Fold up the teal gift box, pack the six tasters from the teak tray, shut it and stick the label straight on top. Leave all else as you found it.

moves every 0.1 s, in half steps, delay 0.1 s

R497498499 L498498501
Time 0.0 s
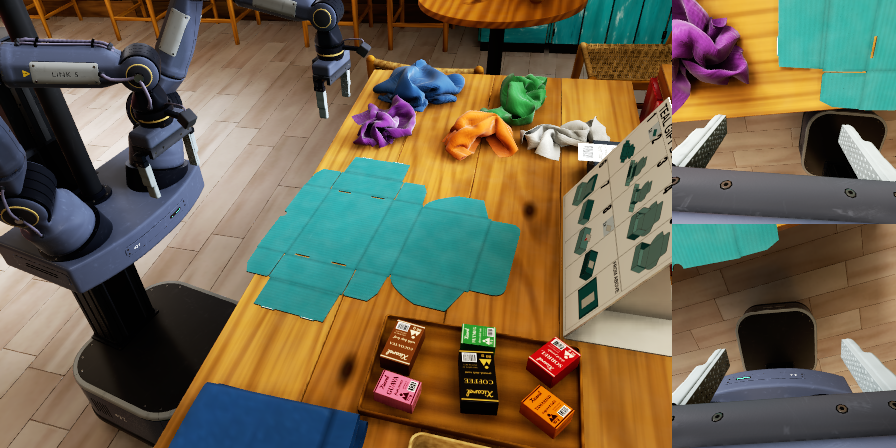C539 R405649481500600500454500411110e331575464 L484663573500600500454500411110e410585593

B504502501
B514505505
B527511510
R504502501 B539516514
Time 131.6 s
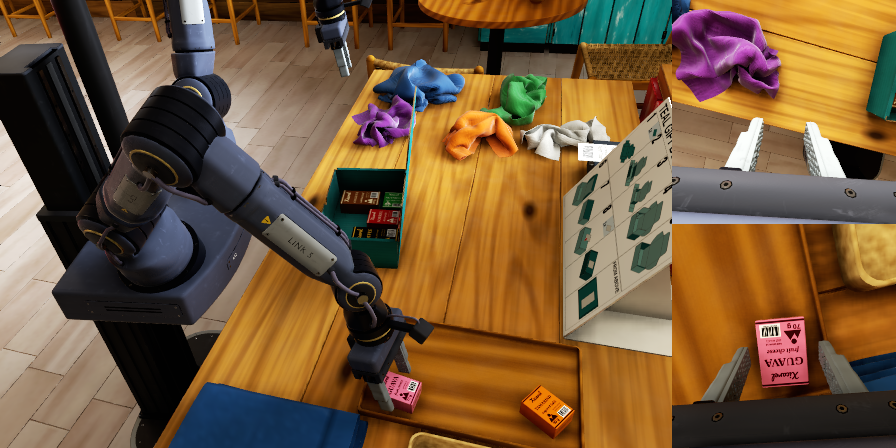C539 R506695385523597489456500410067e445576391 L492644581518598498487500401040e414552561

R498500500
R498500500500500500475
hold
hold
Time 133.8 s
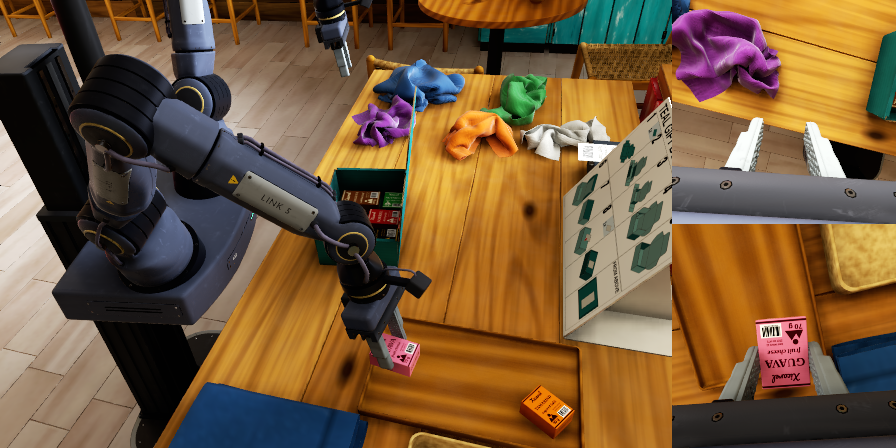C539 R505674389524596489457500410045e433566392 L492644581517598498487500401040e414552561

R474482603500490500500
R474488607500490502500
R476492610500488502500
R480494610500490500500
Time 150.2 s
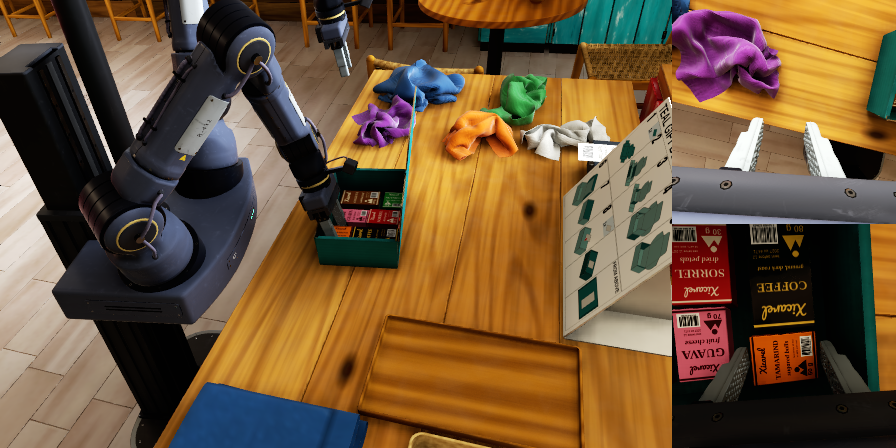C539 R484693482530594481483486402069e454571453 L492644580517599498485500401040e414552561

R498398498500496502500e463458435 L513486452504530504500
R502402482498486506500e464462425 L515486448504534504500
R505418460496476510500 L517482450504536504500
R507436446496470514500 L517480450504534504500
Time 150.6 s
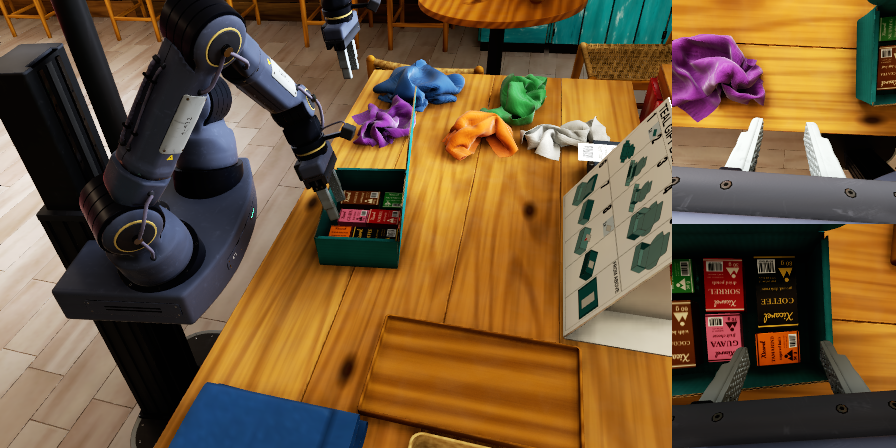C539 R484673481529594482488485402069e446562440 L496641570514599497463503407040e416552561

R507442436498466514500 L515480448504534504500
R507448432498464514500 L517480446502536504500
R505452434498464514500 L517482448502534504500
R505452436498464514500 L517484446502534504500
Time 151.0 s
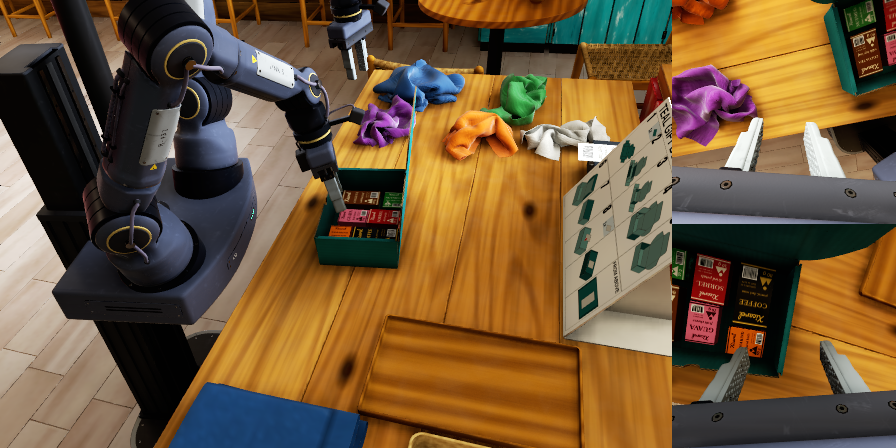C539 R486660468524596487513484402069e439558422 L500637560510599497441503420040e420552560

R503452440498466512500 L515486448502534504500
R503456446498468510500 L513488454500530504500
R503464458500474508500 L509492464500522502500
R502480478500486504500 L504496482500512500500
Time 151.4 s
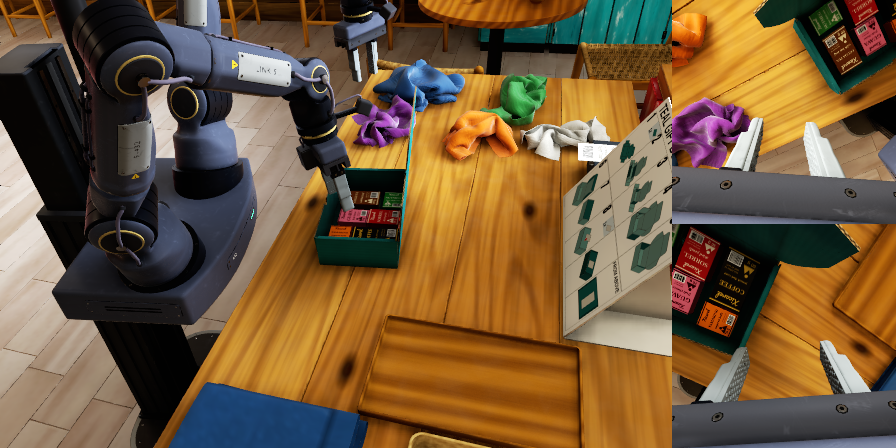C539 R487650456518598491538485409069e430557410 L503634549505600496423502436040e426552557

hold
L498498500
hold
hold
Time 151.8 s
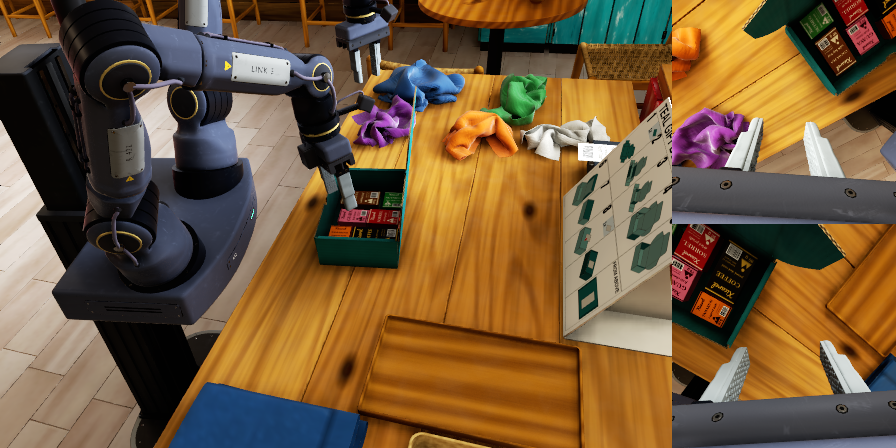C539 R488648453517598492544486411069e428557408 L504634547505600496420502441040e427552557

hold
L498498498
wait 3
B498503500
B490512498
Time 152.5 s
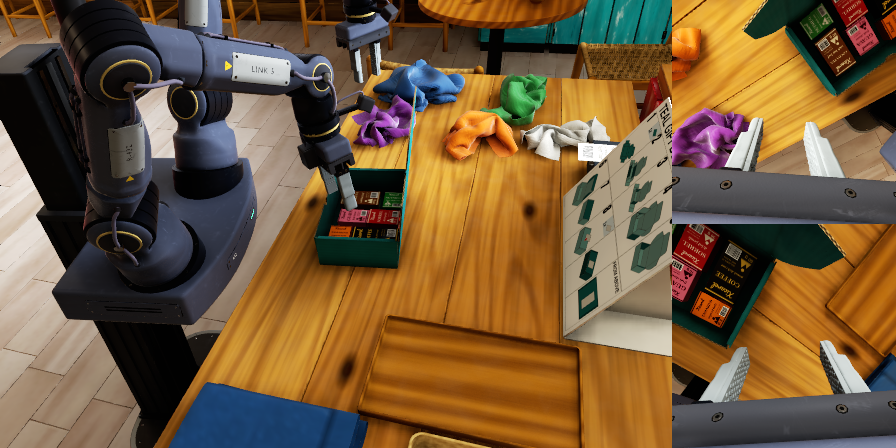C539 R488648453517598492544485411069e428557408 L504634547505600496420502440040e427552557

B480524496
B472534494
B466541493
B465543492
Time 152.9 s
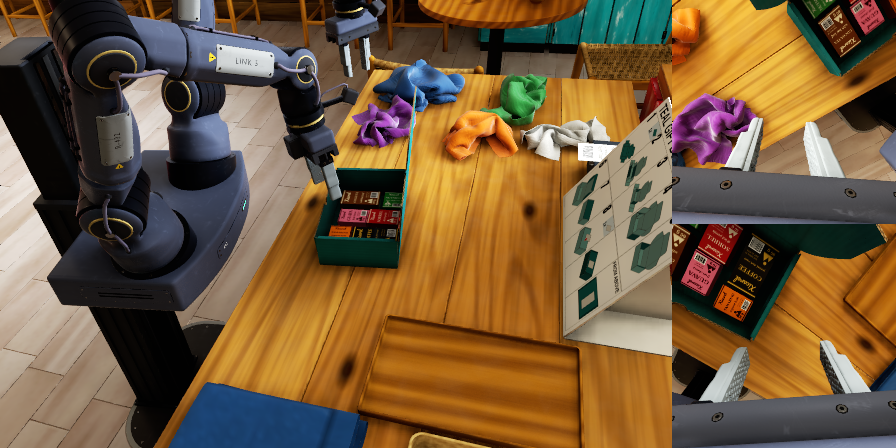C539 R480648464517598492543485411069e420556418 L497634558505600496419502441040e421552566

B466542493
B472534494
B480524496
L500498494 B491511498
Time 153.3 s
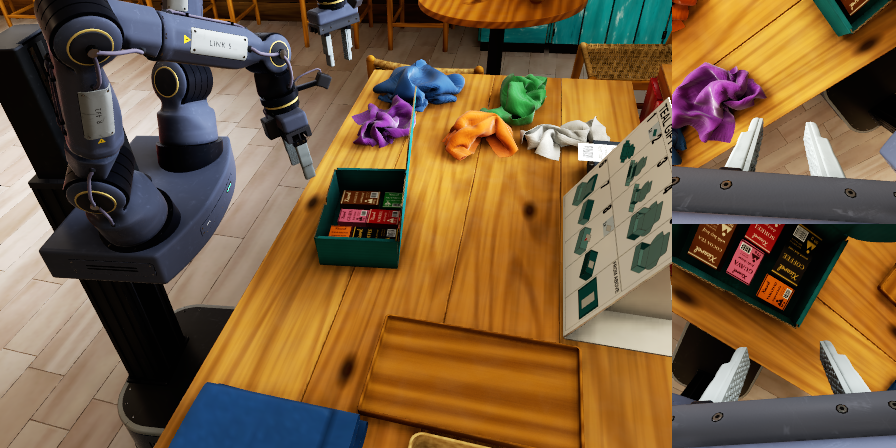C539 R468648481516598491541485410069e408557436 L488634574505600495418501443040e412552584

hold
hold
hold
hold
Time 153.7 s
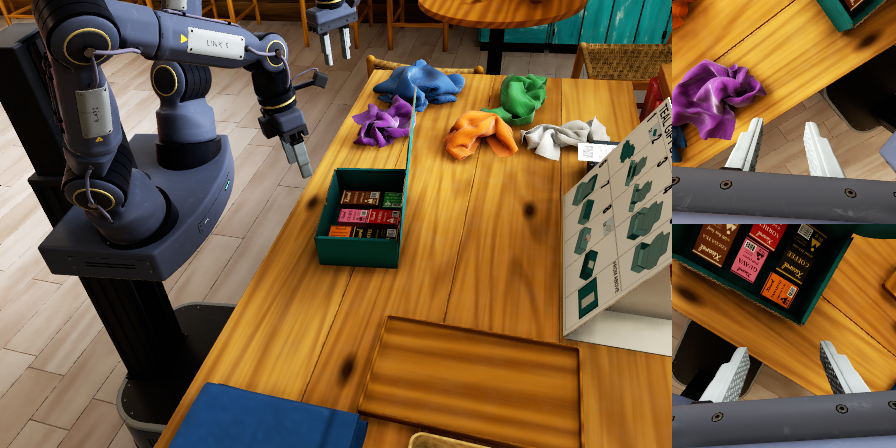C539 R468648481516598492541486410069e406557439 L488634574505600496418502443040e410552587

hold
hold
hold
R508494486500490504503 L508498488500508500500
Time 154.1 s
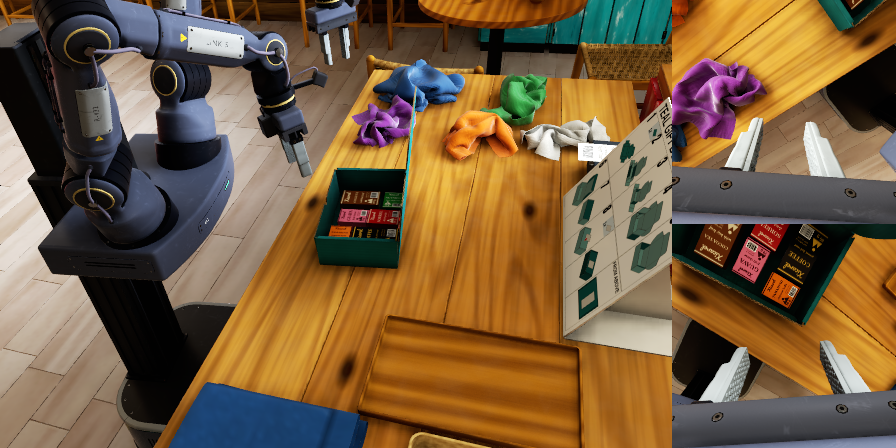C539 R468648481516598491541485410069e406557439 L487634574505600496418502443040e410552587

R518488474500478506493 L518498476500518502500
R528486464502468508500 L528500464500526504500
R531486460502464510487 L531500458500530504500
R533484456502462510500 L535502456500532504500
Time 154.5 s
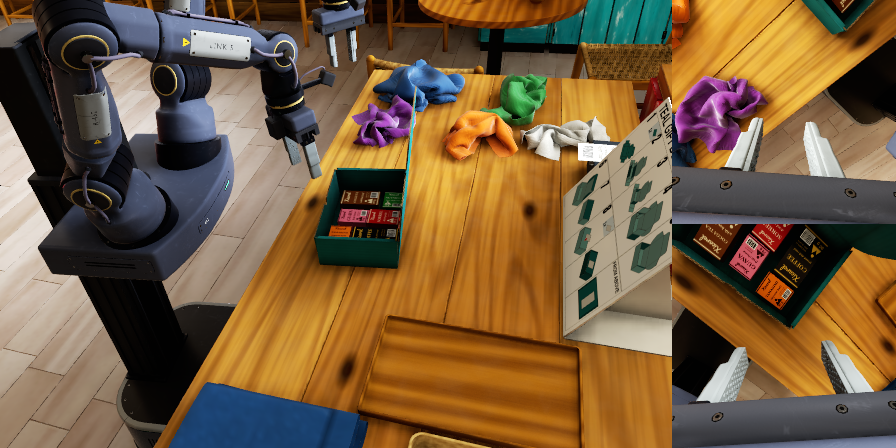C539 R472646476513599495557488418065e406558436 L492634569502600495411500455040e415553585

R533484456502462510495 L535504458500532502500
R535486458504462510500 L535504460500532502500
R535486460504462508496 L535500460500532504500
R535486456504462508500 L537498460498532504500
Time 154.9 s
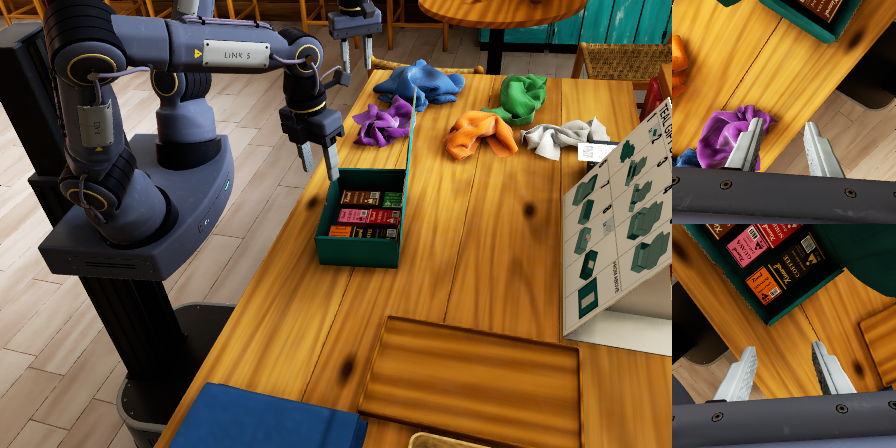C539 R480643467506600500577495437049e410561432 L500635560499600495403498478040e425555579

R535484452504462508496 L535498458498532502500
R535484456506462506500 L537498457498532502500
R539484459506462506496 L543500451498532502500
R550486463506462506500 L553508445498528504500
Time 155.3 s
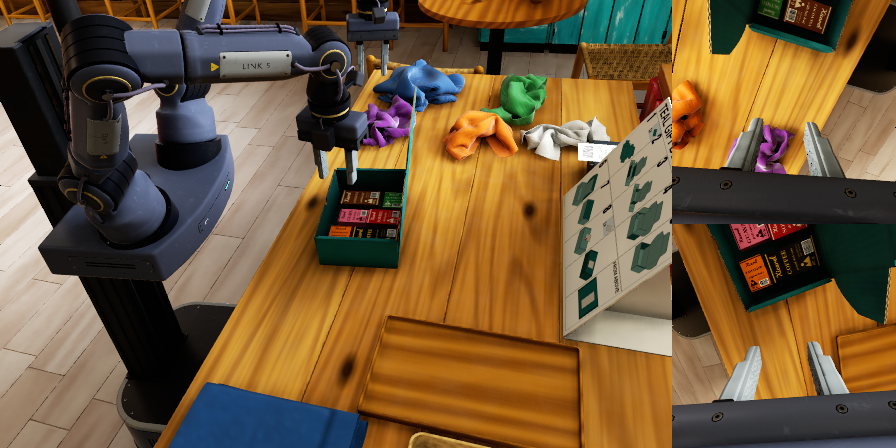C539 R488640457500600505592502461041e415566428 L508635551495600495400495502040e435559574

R562488467506466506500 L563514441498522502500
R584494473504474504500 L567518443498516502500
R598502483502486502500 L565520449498508500500
R590510493500494500500 L555518459
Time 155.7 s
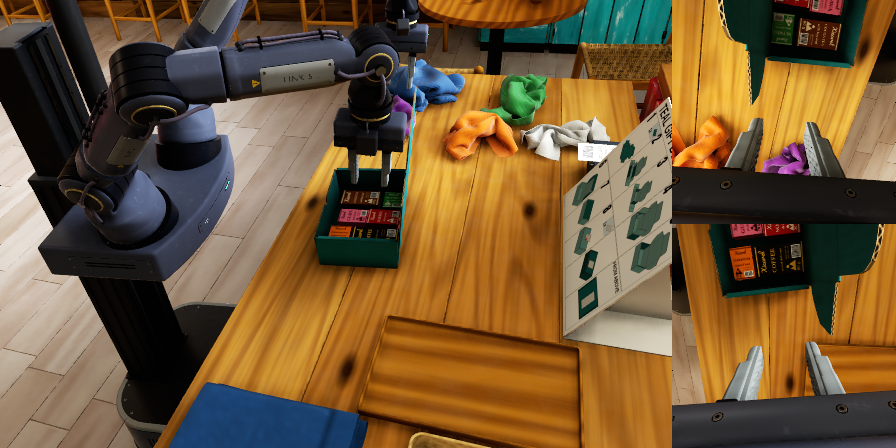C539 R504638450494599508598507482041e428575427 L522638539491599495402492517040e450569565

R572512497500498498503 L542514467
R542508499 L522508482
L506502494
hold
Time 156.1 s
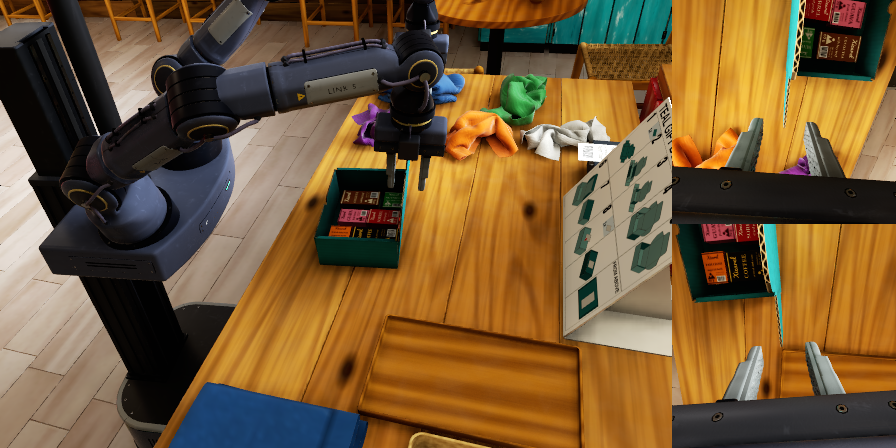C539 R517640449494599509598507484041e442586434 L530641533492600494402493517040e459578559

R496498502498502500496
hold
R500498502500500500500
R498498500500500498507
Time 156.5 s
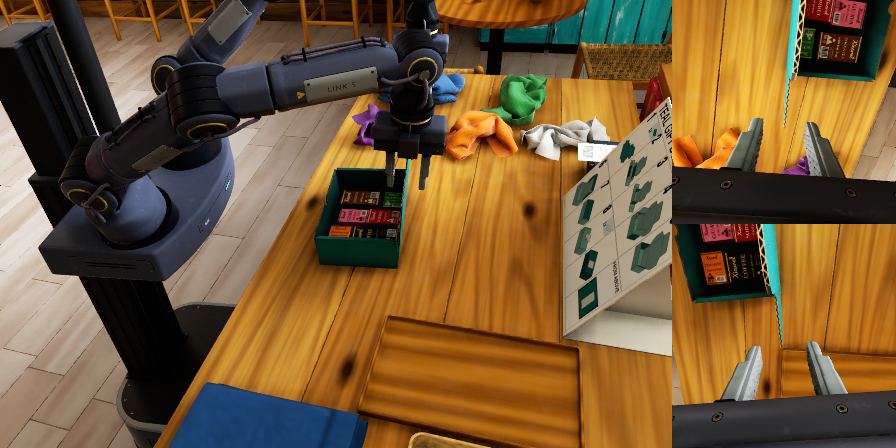C539 R517640450494600508598507483040e442586435 L530641533492600494402493517040e459579558

hold
R496498500500500500500
R498498500
hold
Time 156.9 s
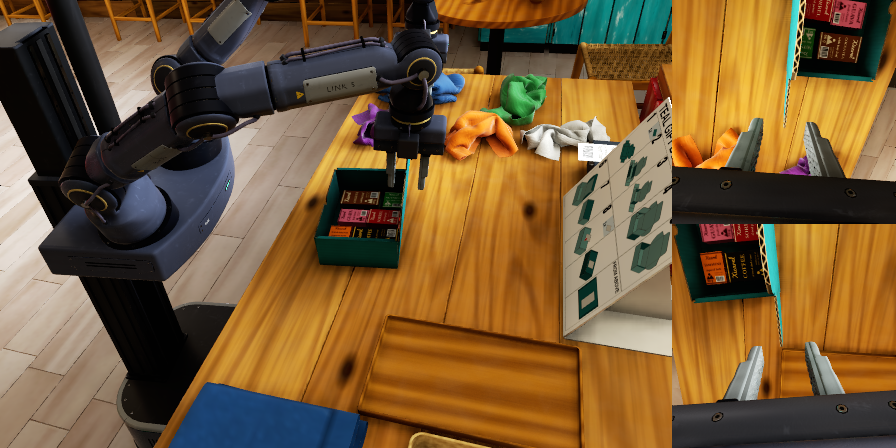C539 R517640450494600508598507483040e442586435 L530641533492600494402493517040e459579559

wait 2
R496500502 L496498502
hold
R496498502 L498498502
hold
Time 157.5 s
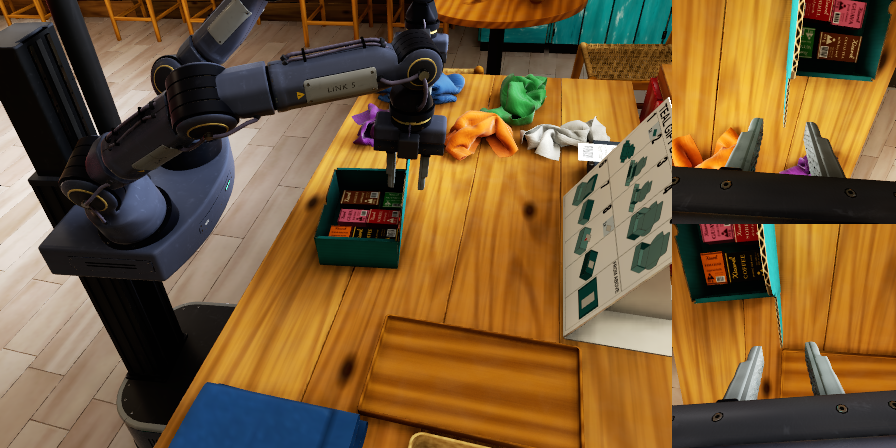C539 R517640450494600508598507483040e442586435 L530640533492600494402493517040e459578559

hold
hold
R494518504500500500497 L494516502500500500497
R490536506 L492534502
R488544506 L490542502
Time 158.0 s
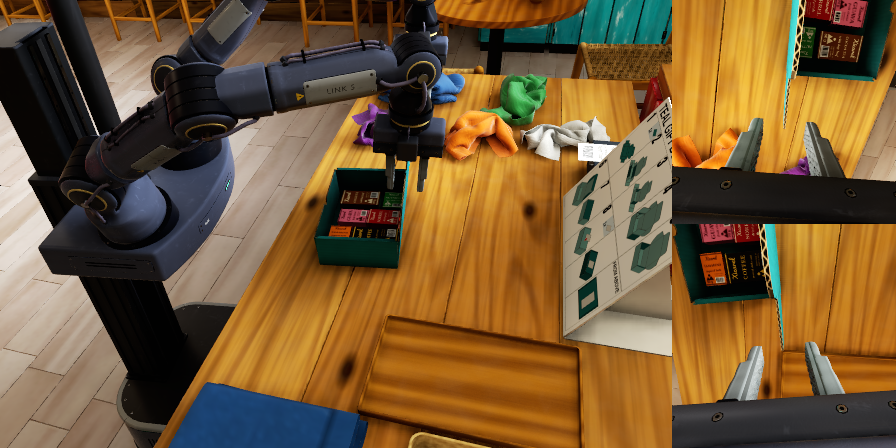C539 R516643450494599508598507483040e442586434 L530643533492600494402493517038e459578559

R490540504 L490540502500500500497
R492538502500500500497e502514484 L492538502
R496532502 L494534498500500500497
R498520502500500500497 L496522498
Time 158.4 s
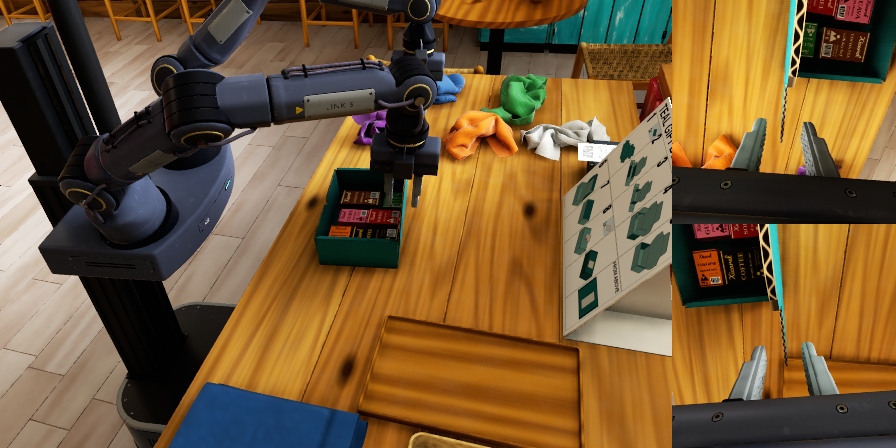C539 R515652451494599508598507483034e441587431 L528652534492600494402493517031e459578560

L496508500500500500497
R496500500500500498497
L498498500500500498497
R498498500500500500497 L498498500
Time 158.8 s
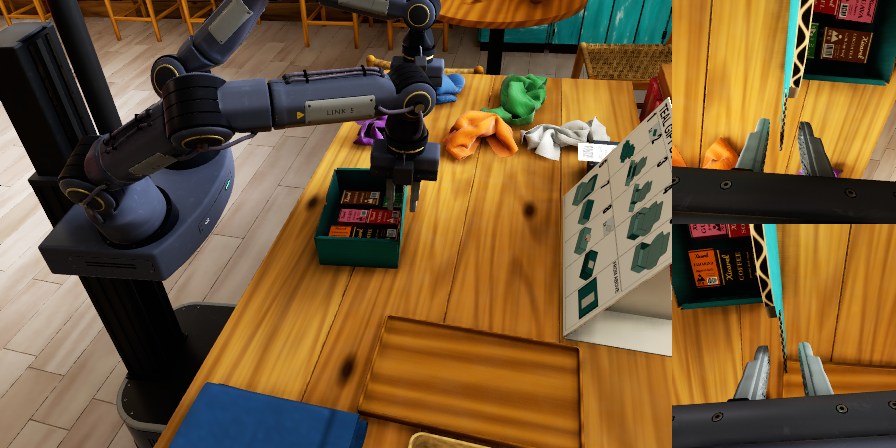C539 R515654451495600508598507483028e441588430 L528654533492600494402493517025e459579560

L498498500500500500497
R498498502500500500497
L496498500500500500497
R498498500500500500497 L496498502
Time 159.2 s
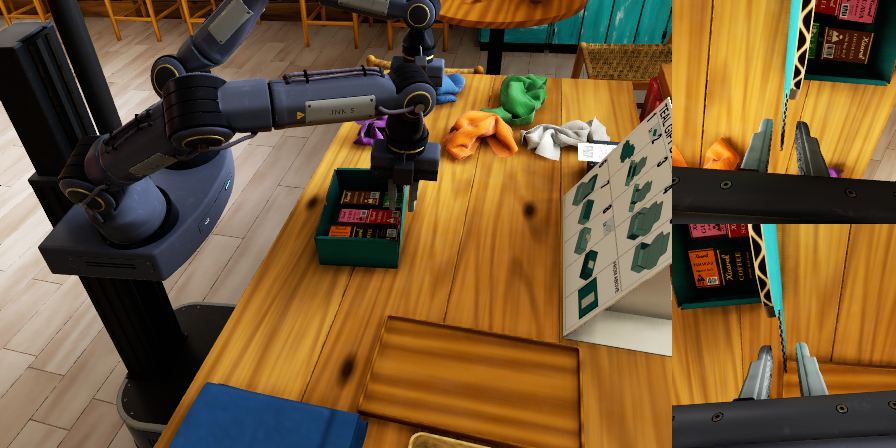C539 R515653451494600508598507483022e441588430 L528654533492600494402493517019e459579560

R498498500 L498498502500500500497
R498498500500500500497
L498500500500500500497
R496498502500500500497
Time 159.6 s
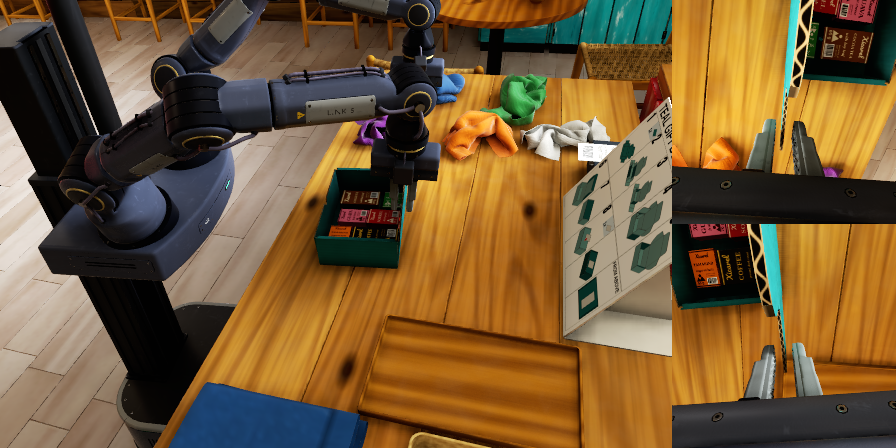C539 R515653451494600508598507483016e441588430 L528654533492600494402493517013e459579560

L498498500500500500497
R498498500500500500497
L498498500500500500497
R498500500500500500497
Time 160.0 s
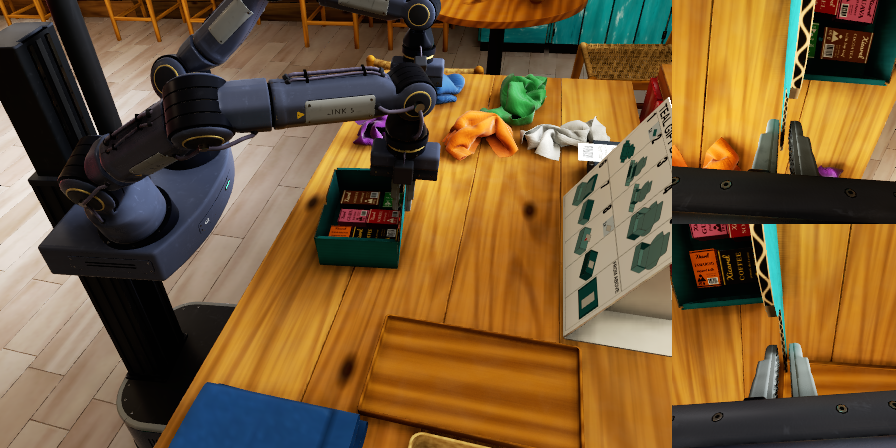C539 R515653451494600508598507483010e441588430 L528654533492600494402493517004e460579560

L496498500500500500497
R498500500500500500497
R498498500
L498498500500500500507
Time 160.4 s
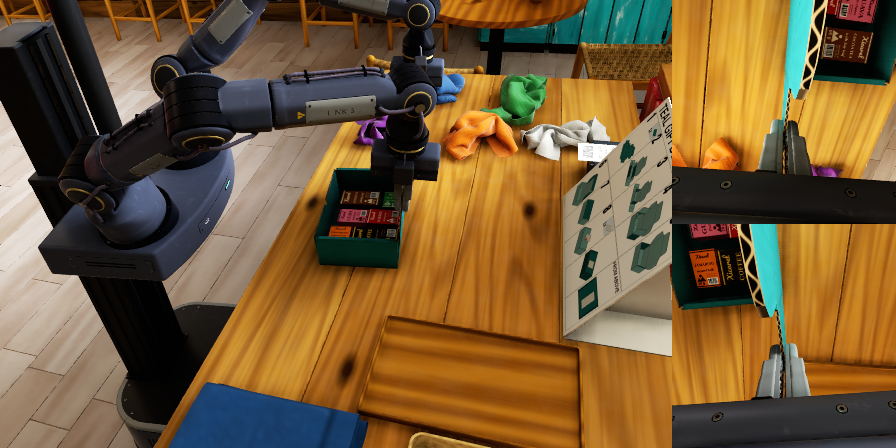C539 R515653451494599508598507483002e441588430 L528654533492599494402493516002e459579560

R496498500
R492498502500510498500 L494498500500490498500
R488498504498520498507 L488496500500480496500
R484498506498530498500 L484496500500470496500
R480498506498536498500 L482496498502466498500
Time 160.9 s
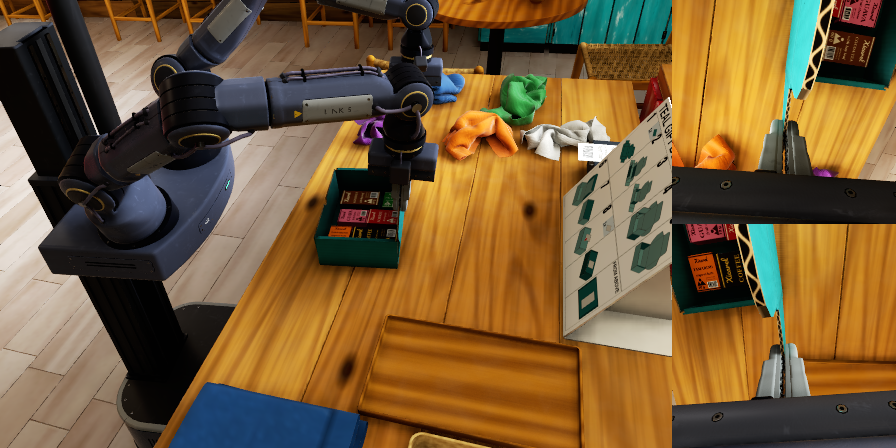C539 R514653451495600508597507476002e440586430 L527654533493600494401494510002e458577560

R480498508498536498500 L480496498500464498500
R482498510498536498500 L478496498500462498500
R482498512498538498500 L478496498500462498500
R482500514498538498500 L478496496500462498500
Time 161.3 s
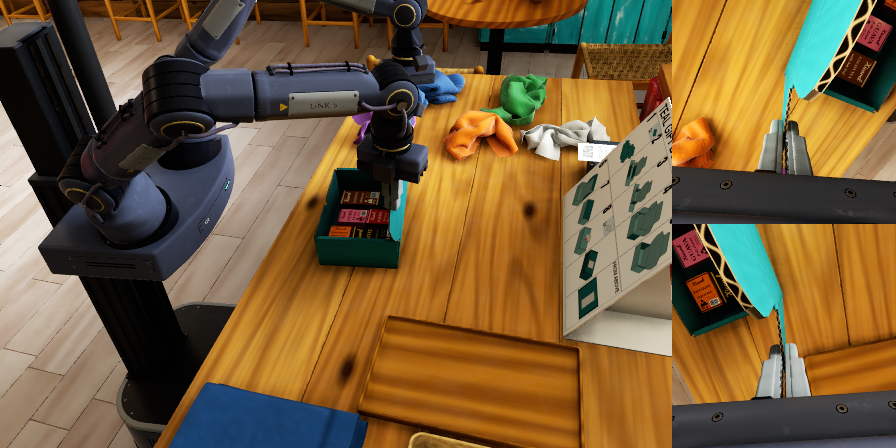C539 R510653452499600507588504452003e436581429 L524653533497600494401496484002e454572560

R482500514498536498500 L478496496500464498500e478482486
R482500512500536498500 L480496494500464498500e478484484
R482500512500538498500 L480498492500462496500e480486488
R482500512500538498500 L480498492500462498500e482486490
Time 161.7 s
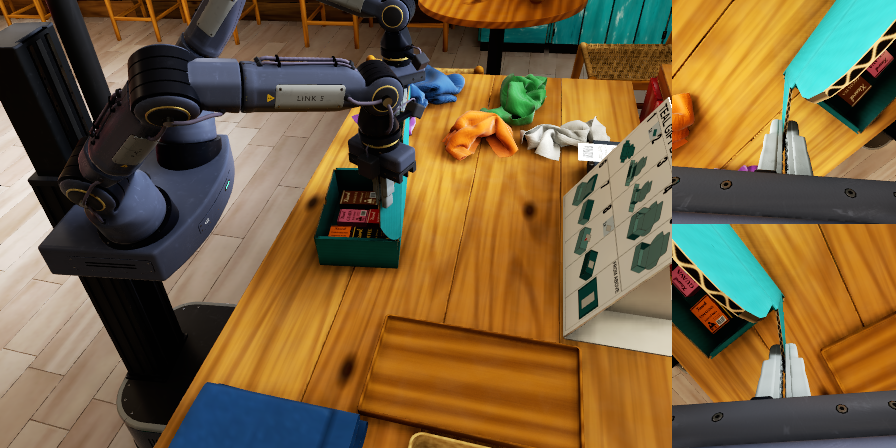C539 R507653455503600506572502430003e432577430 L520653533500600494409498458002e449568559

R484500514498538498500 L482498492500462498500e486488488
R486500516498536498500 L484496490500462498500
R486502516500536498500 L484496488500464498500
R486502516500536498500 L484498488500464498500
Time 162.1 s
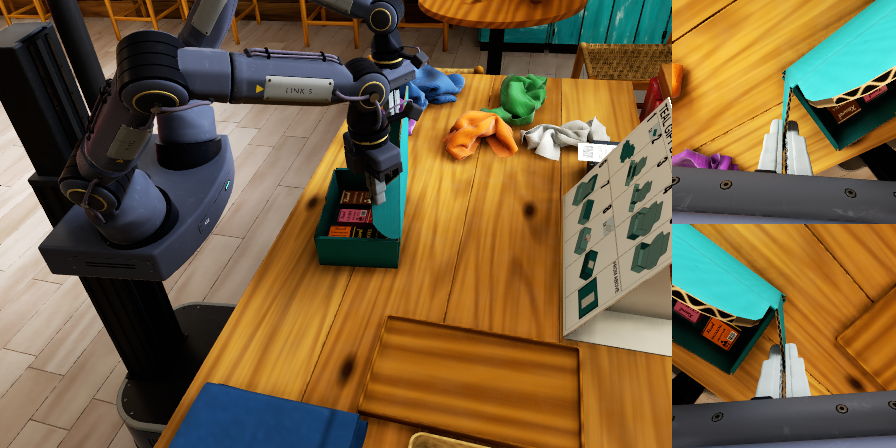C539 R504653458506600503550500413003e429573432 L516653531504600495425500434002e445565557

R488502516500536498500 L486498488500464498500
R490502518500536500500 L488500486500462498500
R490502518500536500500 L488500486498462498500
R492504518502536498500 L488500486498464498500
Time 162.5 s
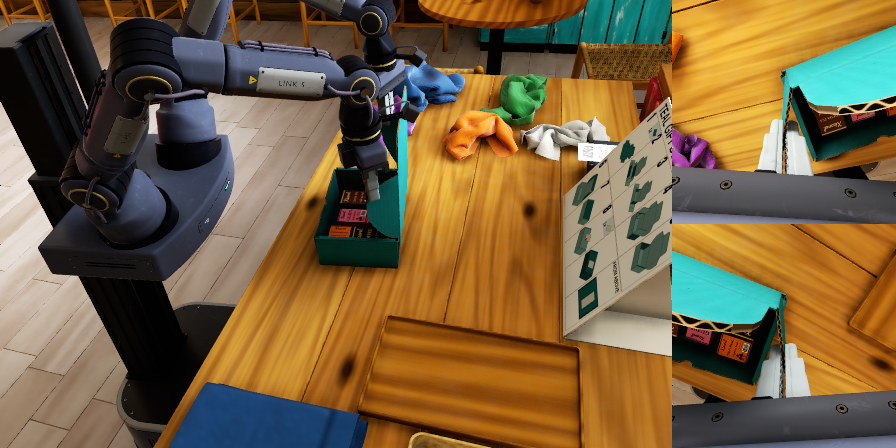C539 R502653461509600501525499403003e427570435 L514653529508600496445501417002e441563554

R492504518502536498500 L490498484498464498500
R494502518502538498500 L490498484498464498500
R496502518500538498500 L490500484498464498500
R498502516502534498500 L490500484498466498500
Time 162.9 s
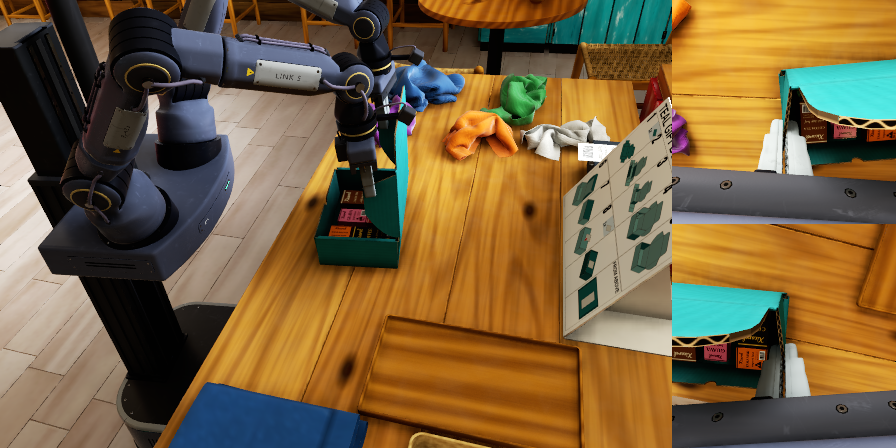C539 R501654464511599499497500400003e426568439 L512654525510599497470501405002e438561550

R498502516502530498500 L492500486498468500500
R498502514502524498500 L494500488498476500500
R498502510500514500500 L494498494498486500500
R498502504500504500500
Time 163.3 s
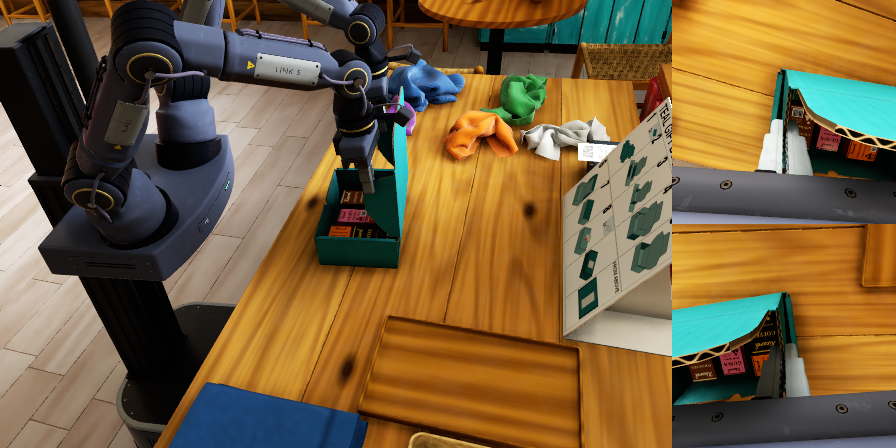C539 R501654467512599498475501403003e426567442 L511654523512599499492500400002e437561546

hold
L498498498500502500500
L496498498
R494504500500496496500 L492500500500504496500
R488506500498496490500 L488502502498504490500
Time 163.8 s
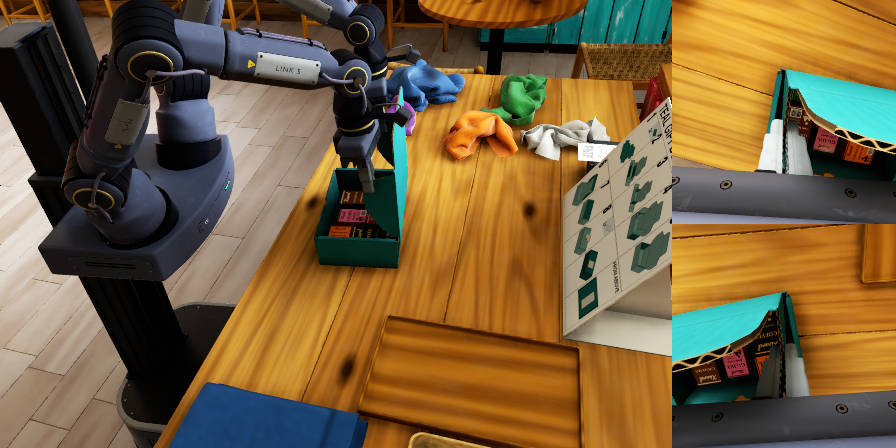C539 R501654468512599497473501404003e426566442 L510654523512599499494500400002e436561546

R484510500496496484500 L482508502498504482500
R480514502496498478500 L478512504496502478500
R476520502496498474500 L474516504496502474500
R474522502496500472500 L472518504496500472500
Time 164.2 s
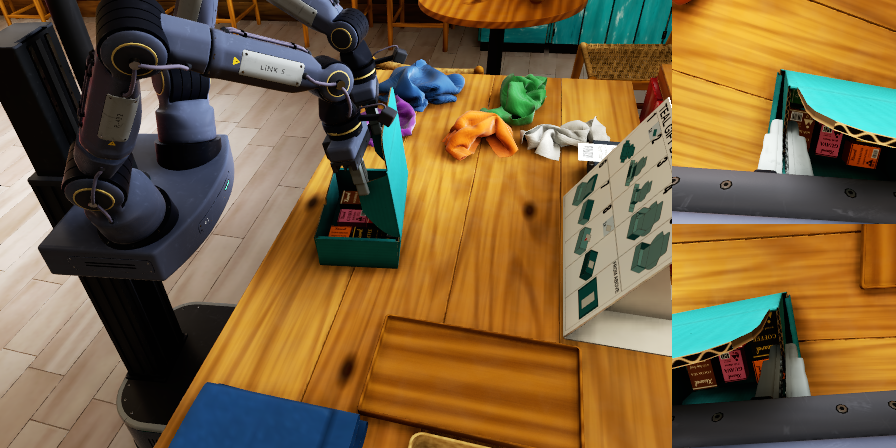C539 R498656468523597495475501403003e421563442 L508656523524597497492499400003e431557548

R472524502496500470500e470480512 L470520504496500472500
R472526504494500470500e474480524 L470524504496500472500
R472528504494500470500 L472526504496500470500
R474526506496500472500 L474526504496502472500
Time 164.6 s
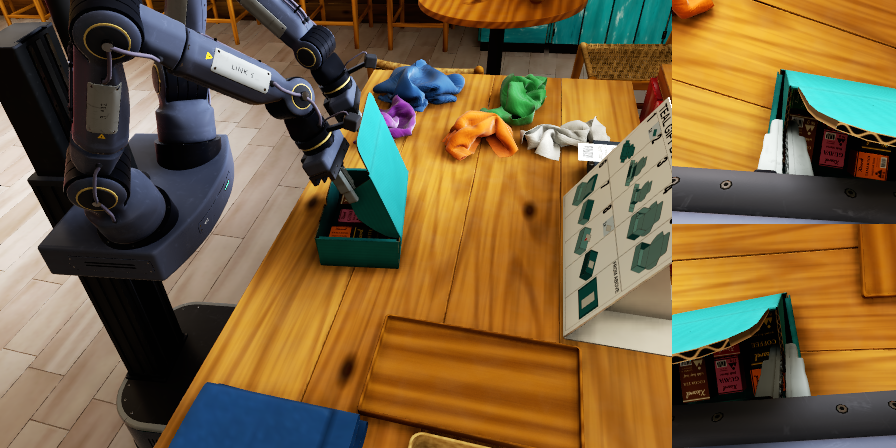C539 R493660468545589492475503403003e413558446 L502660524545589494492497400003e422554546

R478524506496500476500 L480522504496502476500
R480522504496500478500 L482522502496500478500
R484522504496500482500e522510506 L486520502496500480500
R488520504496500482500 L488520502498500482500
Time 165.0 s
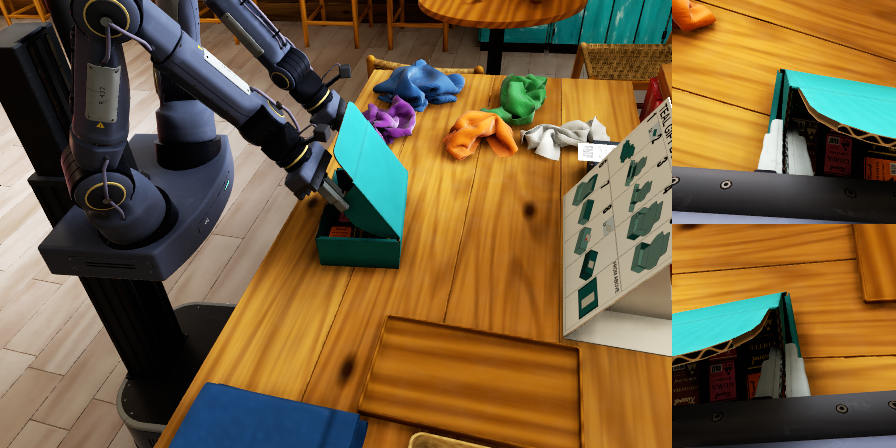C539 R488665469561578489476505403003e412555456 L498665525561578490490495401003e417555536

R492514504498500486500 L492516502498500486500
R494508504500498492500 L494510502498500492500
R496504504500498496500
L498502502500500500500
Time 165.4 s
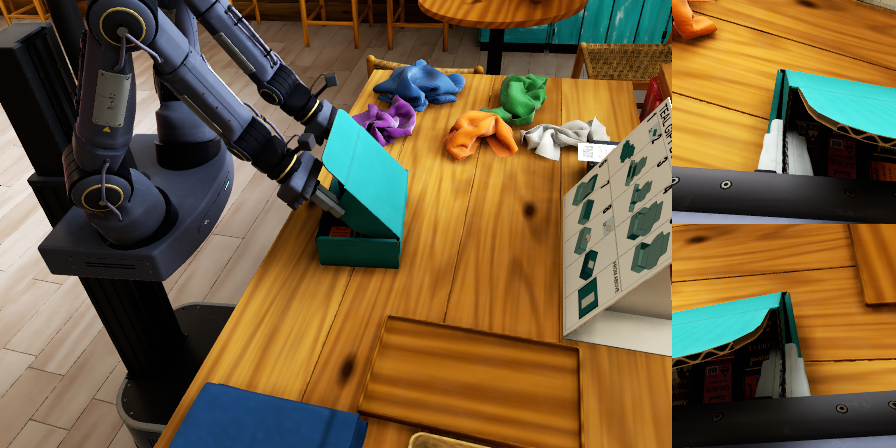C539 R487669470569571488477506403003e417558454 L496668525570571489490494401002e416559526

R498500504500500500500
L498500500
R498498502500500500490 L498500500500500500514
hold
